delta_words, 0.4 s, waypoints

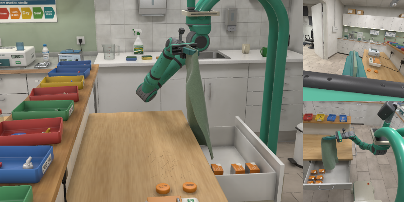R 198 253 1553, 30 0 -95, -95 3 -30, 4. Camera 1507, 0 29 96, 100 1 0

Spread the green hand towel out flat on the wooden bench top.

R left 90 down 67 away 37 tipaway 4 cw 3 tipright 14 open 1
